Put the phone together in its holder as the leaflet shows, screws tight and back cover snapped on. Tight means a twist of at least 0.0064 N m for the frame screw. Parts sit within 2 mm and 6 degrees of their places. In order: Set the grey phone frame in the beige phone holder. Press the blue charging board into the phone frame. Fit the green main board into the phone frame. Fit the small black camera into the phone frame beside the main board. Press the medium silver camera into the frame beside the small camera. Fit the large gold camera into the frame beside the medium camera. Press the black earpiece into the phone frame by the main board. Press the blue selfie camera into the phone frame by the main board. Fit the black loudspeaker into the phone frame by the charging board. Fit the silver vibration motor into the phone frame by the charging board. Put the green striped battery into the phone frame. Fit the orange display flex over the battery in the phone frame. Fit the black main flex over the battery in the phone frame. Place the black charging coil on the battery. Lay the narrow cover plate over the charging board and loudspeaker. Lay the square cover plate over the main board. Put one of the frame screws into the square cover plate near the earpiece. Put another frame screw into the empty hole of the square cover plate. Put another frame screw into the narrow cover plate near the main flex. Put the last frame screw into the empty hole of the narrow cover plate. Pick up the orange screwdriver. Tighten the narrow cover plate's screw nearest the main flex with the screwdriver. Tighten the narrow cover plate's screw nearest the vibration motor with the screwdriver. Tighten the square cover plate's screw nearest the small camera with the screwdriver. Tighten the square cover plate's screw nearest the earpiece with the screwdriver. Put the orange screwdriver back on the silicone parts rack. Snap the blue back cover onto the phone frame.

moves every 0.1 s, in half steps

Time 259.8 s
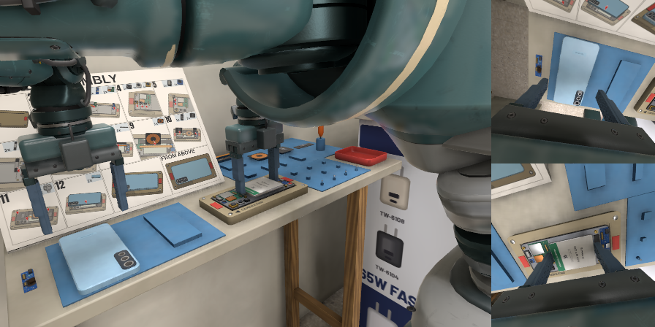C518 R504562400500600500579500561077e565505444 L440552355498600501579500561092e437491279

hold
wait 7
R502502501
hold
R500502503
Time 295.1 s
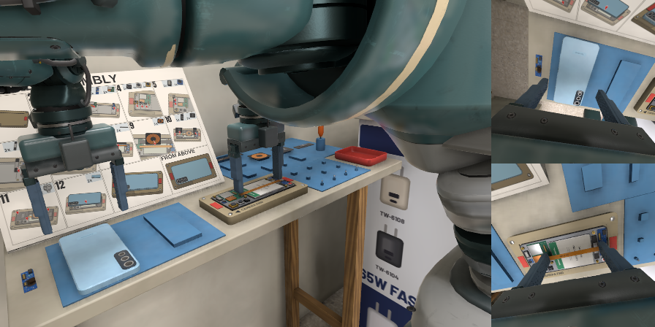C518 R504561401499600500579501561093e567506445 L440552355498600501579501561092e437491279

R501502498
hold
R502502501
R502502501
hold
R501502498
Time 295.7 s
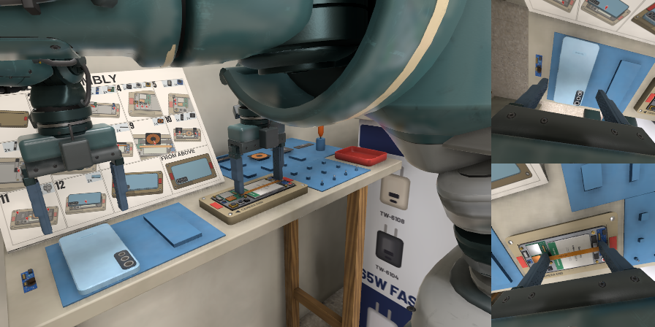C518 R505562401499600500579500561093e567506445 L440552355498600501579500561092e437491279

hold
R500502500
hold
R500502500
hold
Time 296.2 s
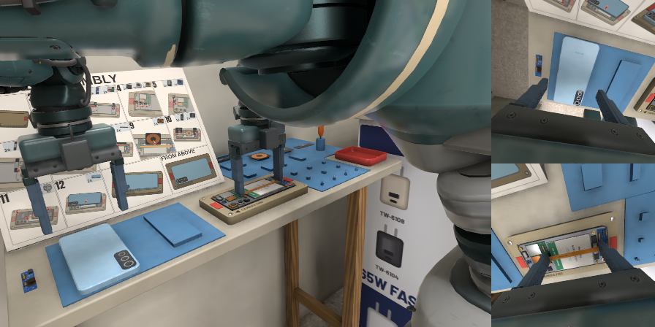C518 R505562401499600500579500561093e567507445 L440552355498600501579500561092e437491279

R500502500
R498504499
hold
R498504499
R498506499
hold
R498508499
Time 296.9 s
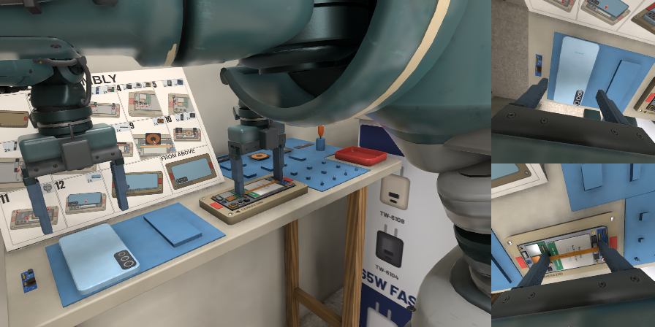C518 R505562401500600500579500561093e567507445 L440552355498600501579501561092e437491279

hold
R500500500500500500500
R498500499
hold
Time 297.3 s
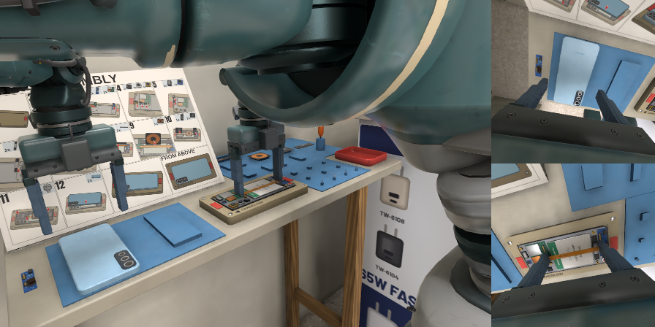C518 R504562400500600500579500561093e566507444 L440552354499600501579500561092e437491279

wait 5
R500502500
hold
R502502501
R502504501
hold
hold
R502506501
hold
R502508501
hold
hold
R502510501
hold
hold
R502512501
hold
hold
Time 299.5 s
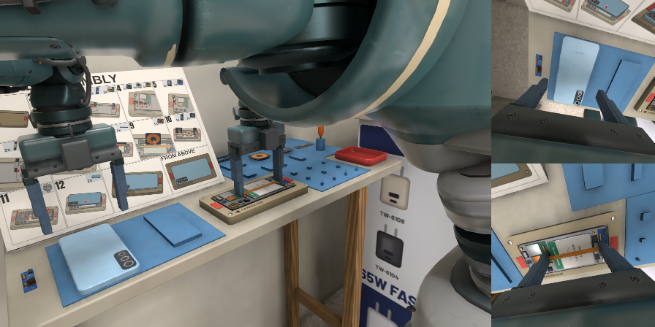C518 R505562400499600500579500561093e567507444 L440552354498600501579500561092e437491279

hold
R502514501
hold
R502516501
hold
hold
hold
R502518501
hold
hold
R502520501
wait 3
R502512501501500498517
R500504503
R500496503
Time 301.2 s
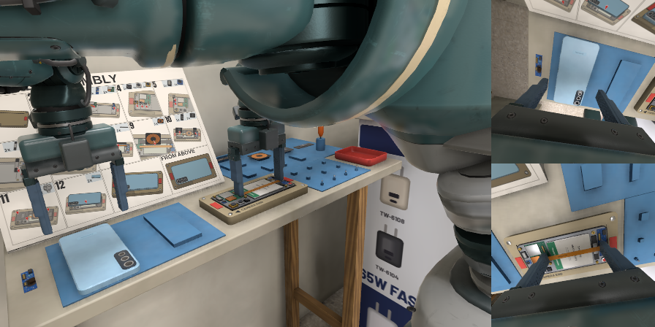C518 R505562401500600501579499561102e567506445 L440552355498600501579501561092e437491279

R497488500
R500482507
R501484518
R499486524
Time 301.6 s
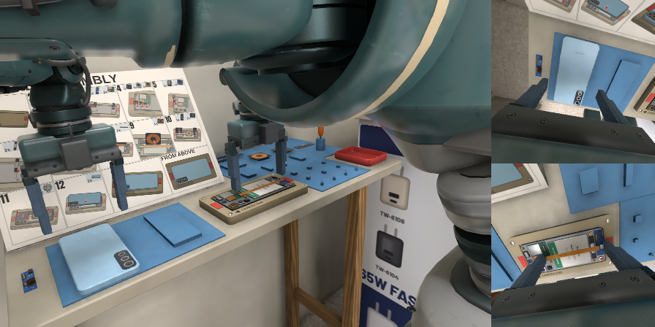C518 R505560403500600501579499561110e567505445 L440552354498600501579500561092e437491279

R497486528
R499492542
R499500559502500501500
R499502569
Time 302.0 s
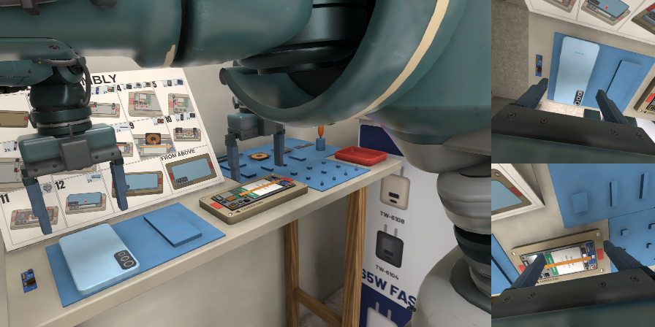C518 R505558410500600501579499561110e571503447 L440552354498600501579500561092e437491279

R497502570500500503500
R497500568502500504500
R495498566
R497496565503500502500
